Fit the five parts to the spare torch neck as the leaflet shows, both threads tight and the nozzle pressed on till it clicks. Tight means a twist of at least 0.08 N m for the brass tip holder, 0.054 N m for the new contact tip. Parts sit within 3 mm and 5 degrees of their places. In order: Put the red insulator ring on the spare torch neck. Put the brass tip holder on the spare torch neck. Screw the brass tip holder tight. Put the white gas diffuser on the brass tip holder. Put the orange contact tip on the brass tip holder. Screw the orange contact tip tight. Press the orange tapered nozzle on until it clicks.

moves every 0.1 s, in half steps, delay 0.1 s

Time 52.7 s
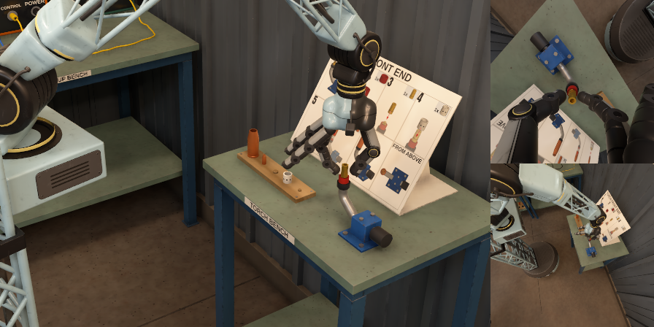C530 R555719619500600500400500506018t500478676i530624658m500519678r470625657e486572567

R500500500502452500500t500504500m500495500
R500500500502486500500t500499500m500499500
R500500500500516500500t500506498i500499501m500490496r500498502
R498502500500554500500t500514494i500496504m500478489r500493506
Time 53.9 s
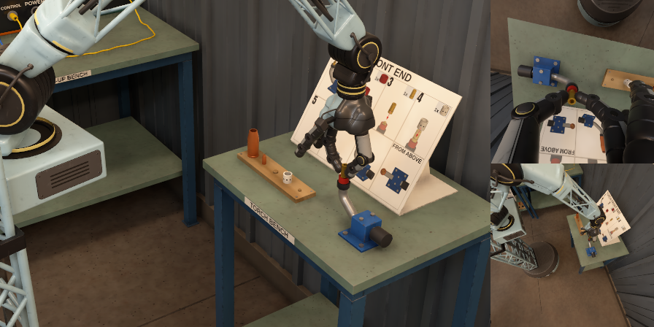C530 R555719620500600500441500581008t500482675i530607670m500514677r470607670e483568579

R502498500500606500500i500501499r500493504
R502498500498606500500i500501499r500496502
R502498500498606500500i500498501r500498501
R504498497500606500500i500496502r500498501
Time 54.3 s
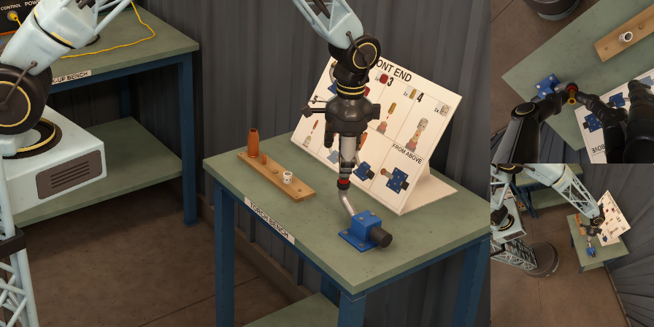C530 R555719620500600500514500599008t500482675i530606671m500514677r470599675e480566590

R502498498500606500500
R502498498500604500500i500496502
R502498498498604500500
R501498496498606500500i500496502r500499500
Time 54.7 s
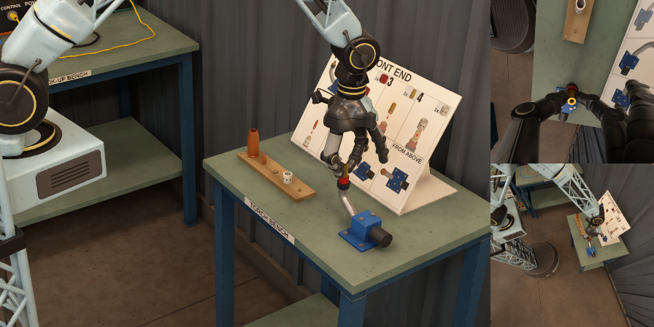C530 R555720620500600501579500561008t500482675i530602673m500514677r470598675e478566600

R499498496498606500500
R499498496500606500500
R499498496500606500500i500498501r500498501
R497498496500606500500
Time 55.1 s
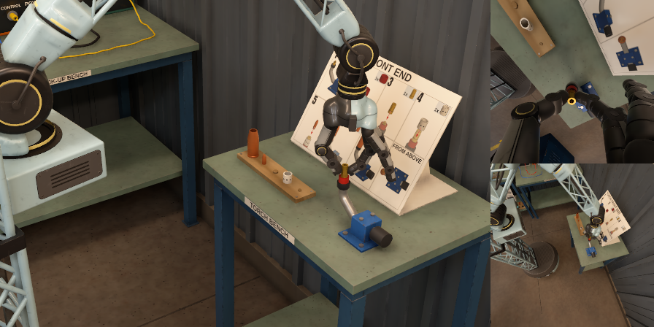C530 R556720620500600501599500488008t500482675i530598675m500514677r470597676e476566611

R497498496498606500500
R497498496498606500500
R498498498500604500500
R496498499500602500500
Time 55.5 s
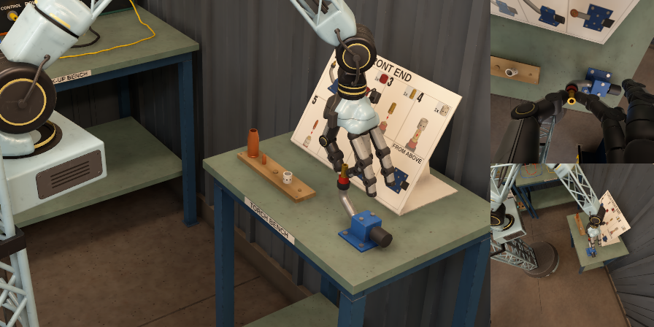C530 R556720619500600500562500422008t500482675i530597676m500514677r470595677e473568621

R496498499500588502500
R498498498500552502500
hold
hold
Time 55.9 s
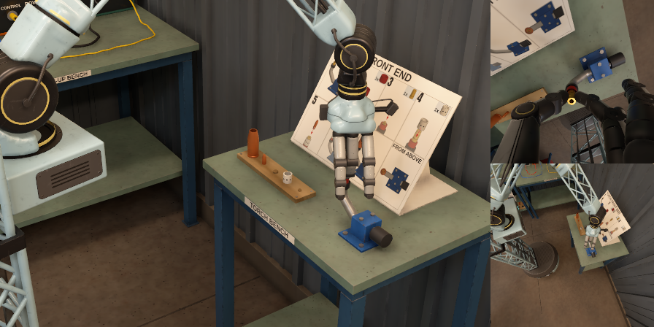C530 R556720619500600500507500400008t500482675i530597676m500514677r470595677e471571629

R496498501500524500500
R496498501500548500500
R496498501500560500500
R496498501500560500500
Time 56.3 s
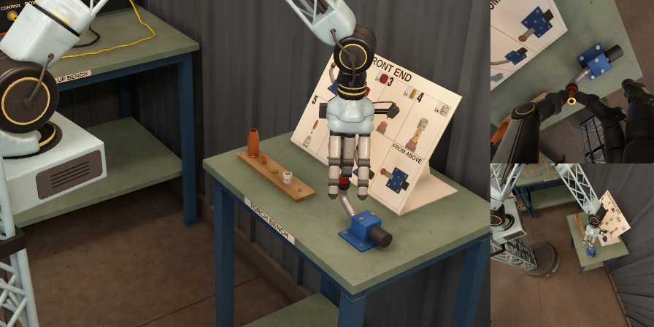C530 R555720619500600500489500401008t500482675i530597676m500514677r470595677e471572632

R498498500500562500500
R498498500500562502500
R496498501500562502500
R496498503500562500500
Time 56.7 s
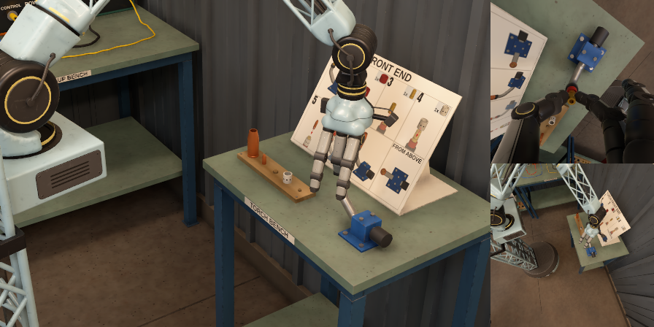C530 R555720619500600500447500415008t500482675i530597676m500514677r470595677e470575638

R496498503500562500500
R497498505500562500500
R497498505500562500500
R497498505502558500500
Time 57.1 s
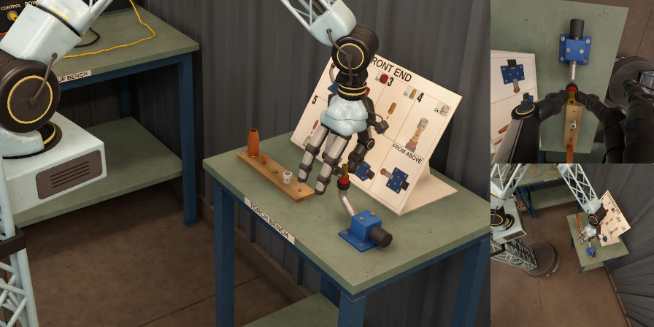C530 R556720618500600500415500447008t500482675i530597676m500514677r470595677e468578644

R497500507502536502500
hold
R497498509500502500500
hold
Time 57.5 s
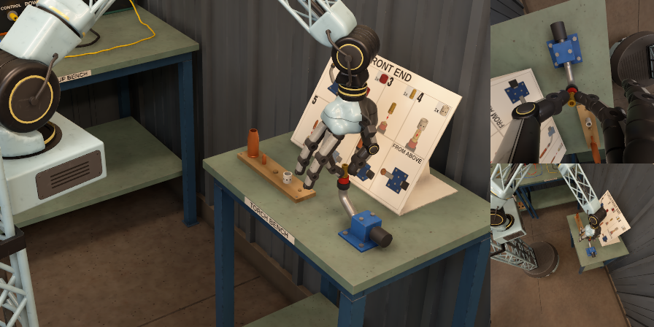C530 R556720618500600500404500472006t500483675i530597676m500513677r470595677e468581647

hold
Rt500514494i500499500m500477489
R496496511t500505498m500492497
Rt500499500i500501500m500501500
Ri500501500
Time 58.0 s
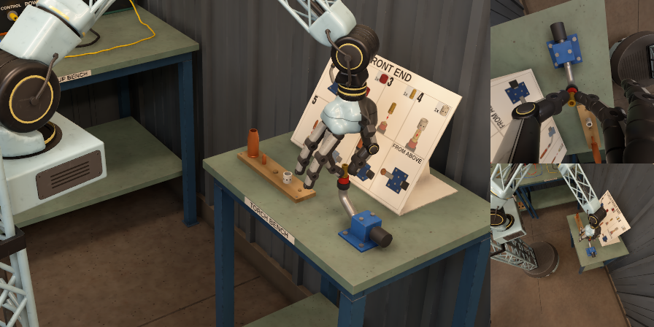C530 R555720618500600500404500472007t500483675i530596676m500514677r470595677e467580647

Rt500500499
R498498502t500500499m500499499
R500490500t500498499m500501499
R500478498500498500500t500499500i500502499r500502499
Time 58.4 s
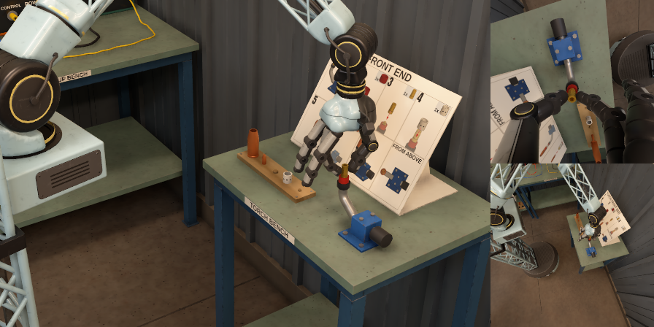C530 R555719619500600500404500472013t500480675i530597676m500516678r470595677e467580648

R491466508498492500500t500495500i500506497m500506499r500507497
R481464520494484499500t500492501i500515491m500509500r500517491
R468480540491474497500i500519487m500508501r500517490
R458500552489468498500i500518487m500505501r500514491
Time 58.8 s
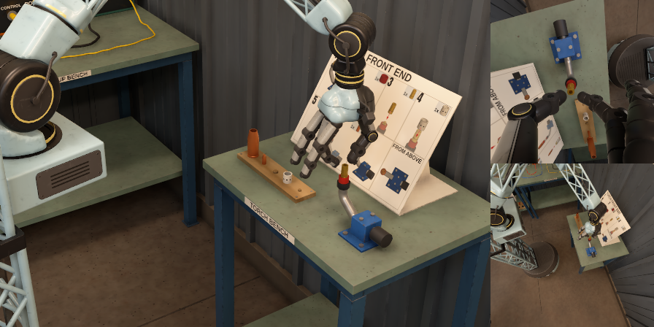C530 R553713621501600498406500467022t500476675i530604672m500521677r470603673e462576648

R455514557487466496500i500513490r500511492
R455520557487466494500i500508494r500510492
R455522557489464494500
R454524553489464494500i500502498r500505495
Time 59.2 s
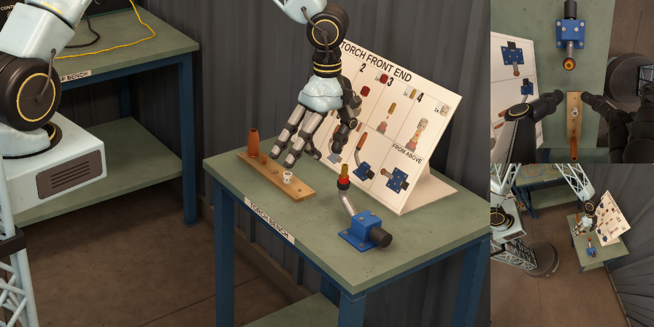C530 R545715632505599491416499445030t500472675i530623659m500526678r470619662e452574655

R456528550489466494500r500503497
R456530550488466492500r500503497
R458534550490466492500r500505496
R460538548490466492500
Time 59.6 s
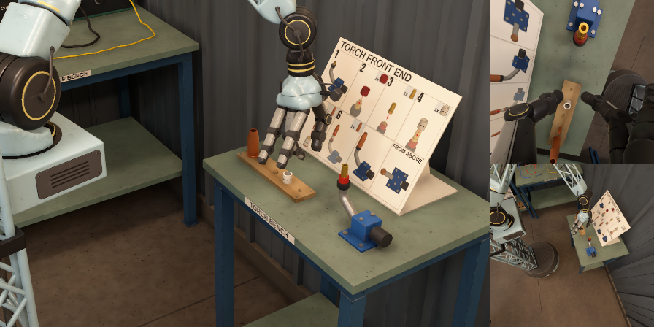C530 R536720642513598485433498426031t500472675i530624657m500526678r470621660e442574662

R463542543492466489500r500503497
R463546541492466489500
R473546531494470491500
R481546522497474492500
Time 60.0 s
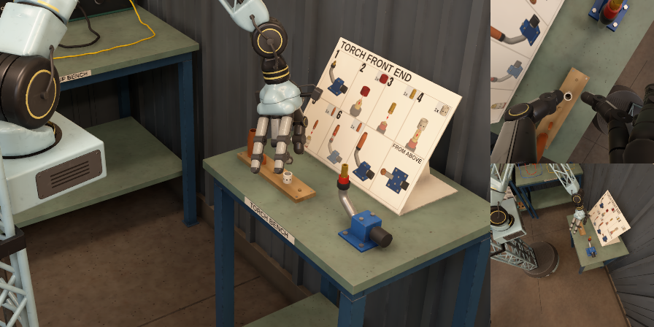C530 R528729651524596484454497411031t500472675i530625657m500526678r470625657e435575667

R492536510497484494500
R496524501499490496500
R498512500
R500506500
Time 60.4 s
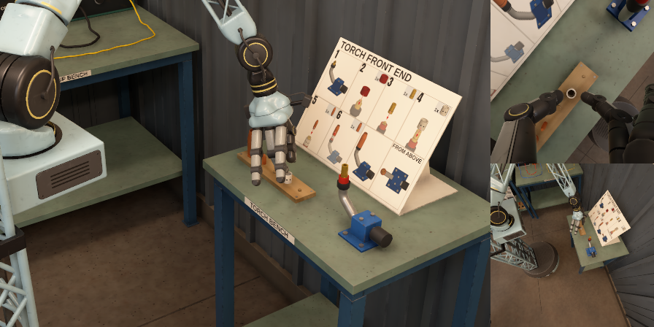C530 R525737654530594485466496406031t500472675i530625657m500526678r470625657e437578668

R500504500
hold
hold
hold
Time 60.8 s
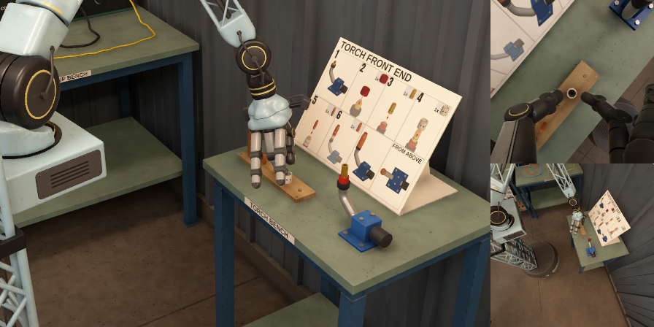C530 R525738655530594486467497406031t500472675i530625657m500526678r470625657e438578668

hold
hold
hold
R502506498
R502514498
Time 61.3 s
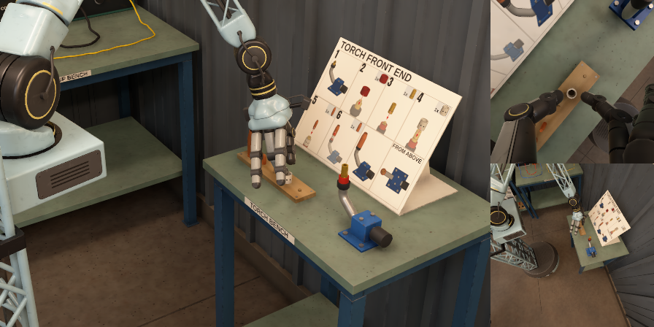C530 R525738654530594486467497406031t500472675i530625657m500526678r470625657e438578668

R502520498
R502522500
R502522500
R502520498t500501500m500499500
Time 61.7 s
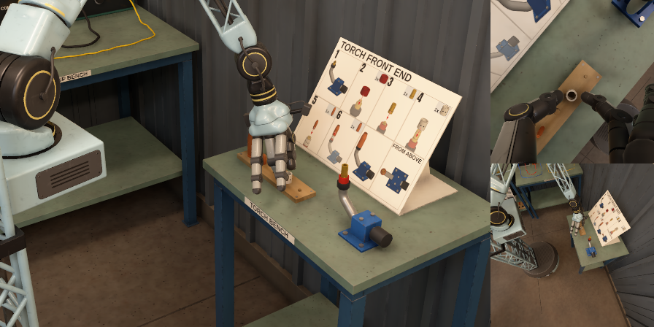C530 R526742654530594486467497406031t500472675i530625657m500526678r470625657e440580668

R500514498t500504500m500496500
R498508500
Rt500504500m500496500
R500502500t500504500m500496500
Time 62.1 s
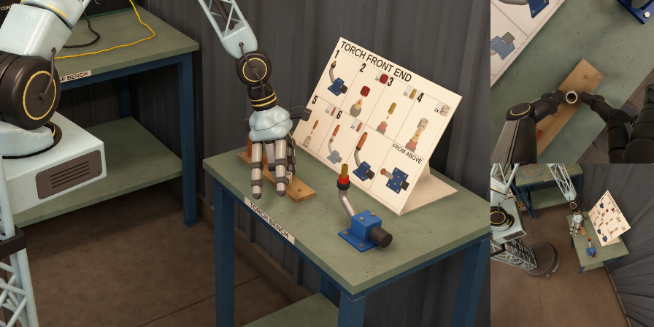C530 R525745654530594486467497406024t500475675i530625657m500523678r470625657e443582669

Rt500504500m500496500
Rt500504500m500496500
Rt500503499i500498502m500494498r500498502
Rt500506497i500493506m500488495r500493506
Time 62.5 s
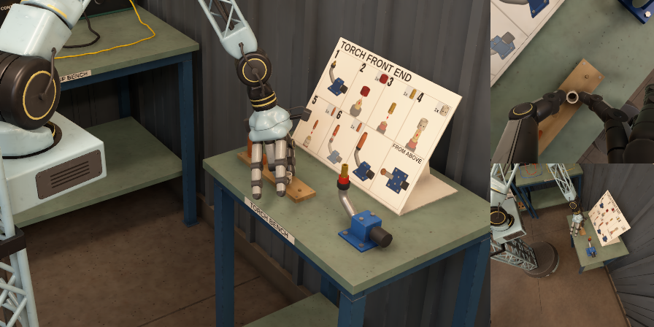C530 R526745654530594486467497406019t500478676i530625657m500520678r470625657e443582668

Rt500504498i500493506m500492496r500493506
Rt500505498i500492506m500492497r500492506
Rt500505499i500492506r500492506
Ri500492506r500492506
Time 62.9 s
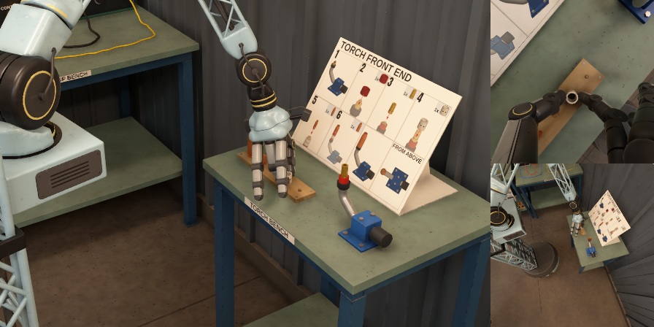C530 R526745654530594486467497406017t500478675i530616664m500518677r470617664e443582668

R500498500i500492505r500492505
R500488500i500492505m500492498r500492505
R502476498i500492505r500492505
R507452493500498500500i500492505r500492505
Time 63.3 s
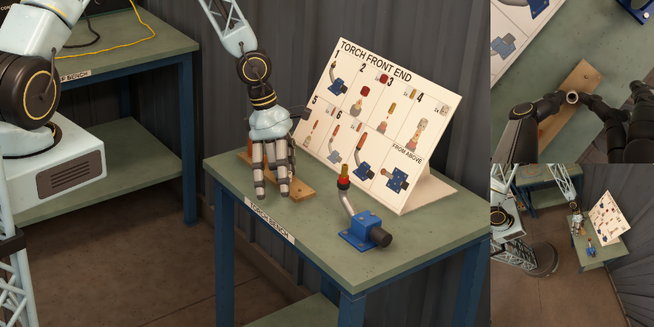C530 R526744654530594486467497406017t500479675i530607670m500519677r470607670e442581668

R513434481500496500500i500492504r500492504
R528422465500496500500
R540420448500494500500i500496502r500496502
R550424436498494500500t500506498i500497501m500490496r500496501
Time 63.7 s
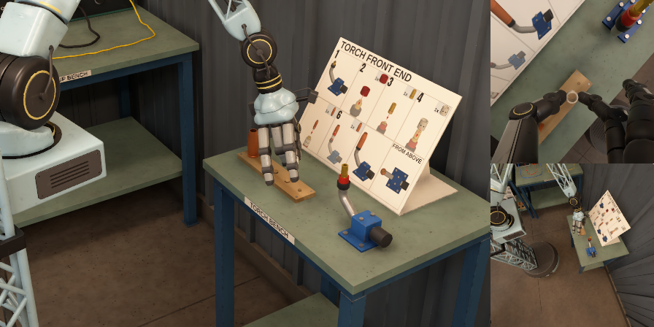C530 R530730649531594487469497405017t500479675i530598675m500519678r470598675e439573663

R555430431500494500500t500508498m500488496r500497501
R559438429500494500500t500509497m500486495
R560444426500494500500t500510497m500484494
R558454427500494500500t500511496m500482493
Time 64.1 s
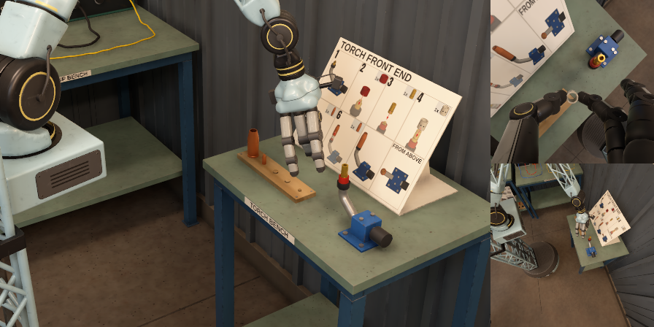C530 R541715635531594488474497404016t500479675i530595676m500518678r470595676e443564650

R555464433500494500500
R545478443t500511496
R535492457500496500500
R520504474t500509497i500499500m500486495
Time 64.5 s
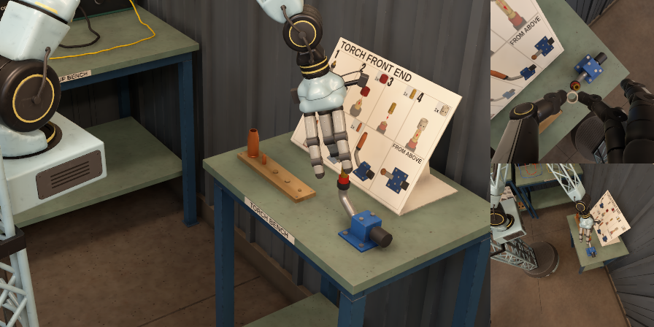C530 R552709622531594490477497403015t500479675i530595676m500518677r470595676e450560639

R510512488t500505498i500499501m500491497r500499501
R504512497t500504499m500493498
R500508500i500502500r500501500
Ri500503499r500503499
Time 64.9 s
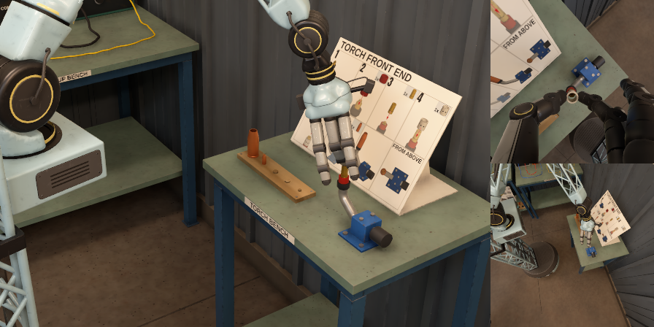C530 R554711620531594490478497402016t500479675i530594677m500519678r470594677e454561636

Ri500503498r500503498
hold
R500500500t500504499i500503498m500493498r500503498
hold
Ri500503499r500503499
Rm500494498r500503499
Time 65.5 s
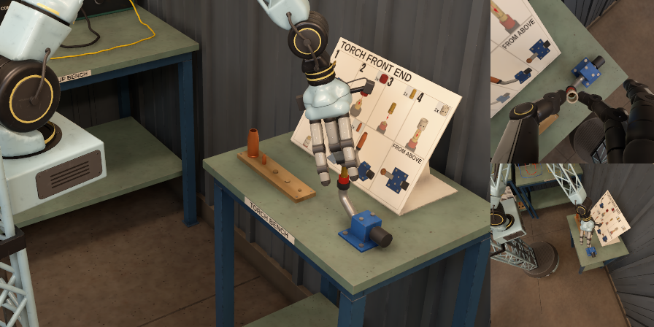C530 R554711619532594490478497402017t500479676i530601674m500519678r470601673e454561636

Ri500502499
R500500500i500502499r500502499
Rr500502499
Ri500502499
R500500500498500500500t500503499i500502499r500502499
R502500500
R502502502498500500500
R502504500
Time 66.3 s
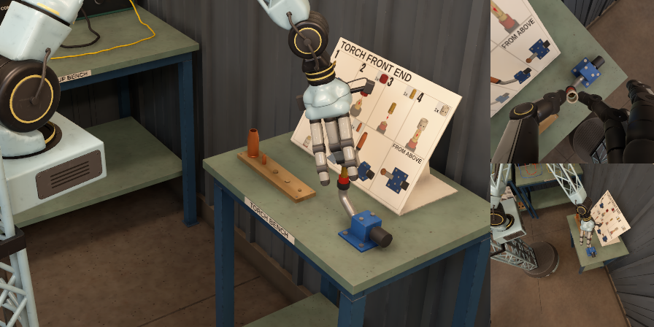C530 R554711620531594489478496402017t500478676i530604672m500519678r470604672e454562637

R500506500i500501499r500502499
R500506500
R498508500
R500510500
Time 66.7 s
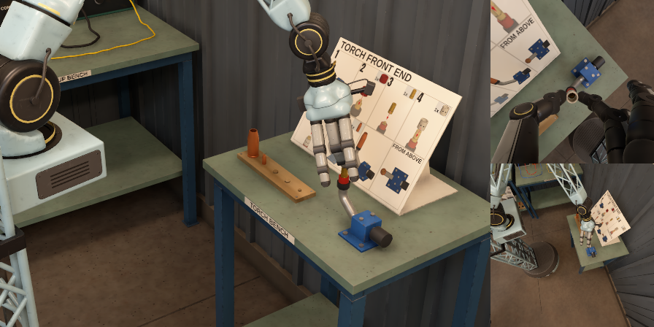C530 R555712620531594489478496402017t500478676i530604672m500519678r470605671e454562638

R500512500
R500514500
R500516500
R500518500
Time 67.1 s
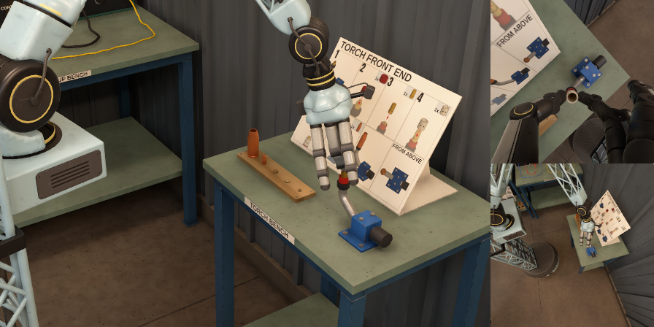C530 R555715620531594489478495402017t500478676i530605671m500519678r470605671e456564638

R500516500
R500514500
R500512500
R500510500
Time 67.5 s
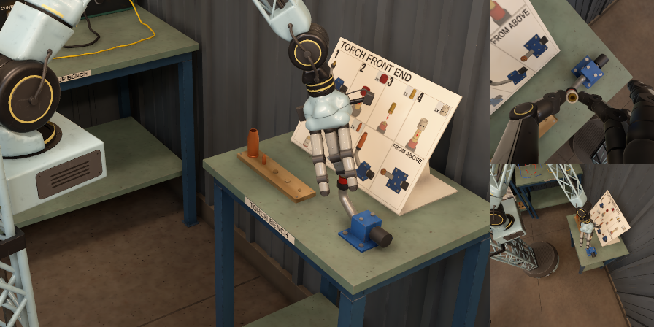C530 R555718620531594489478496402017t500478676i530605671m500519678r470605671e458565638

hold
hold
Rm500495498r500499500
R500500500t500501500m500498500r500499500
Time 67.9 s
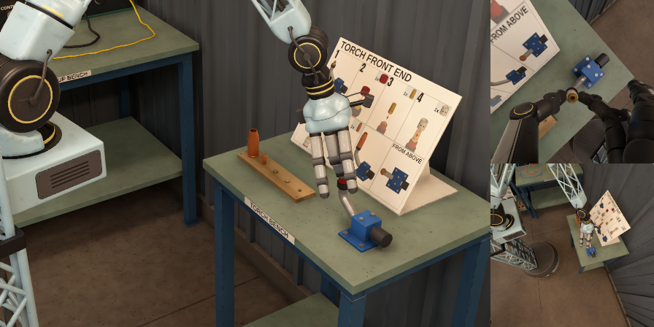C530 R555720620531594489478496402017t500478676i530605671m500519678r470605671e459566638

Rt500499500m500501500r500501500
Rr500501500
Rt500499500m500501500
R500498500t500499500m500501500
R500488500500498500500t500496500m500503500
R498476500500492500500t500494500i500507496m500506500r500506496
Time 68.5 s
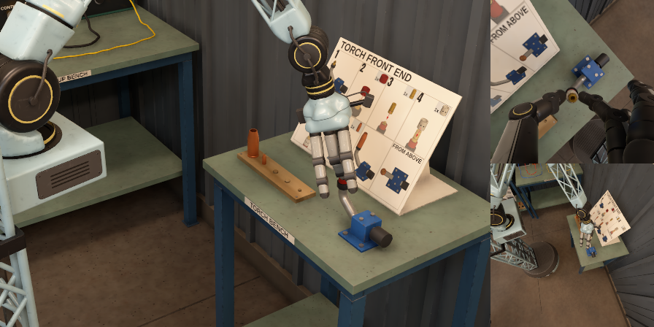C530 R555719620531594489478496402020t500477676i530605671m500521678r470605671e459566638

R493464505500474502500t500496500i500513492r500512491
R488460512500454502500t500503500i500519486m500498500r500518486e492450418
R486472515498444502500t500505499i500512490m500493498r500513490e502452404
R485486517499440504500t500501500i500507493m500498500r500509493e509466413
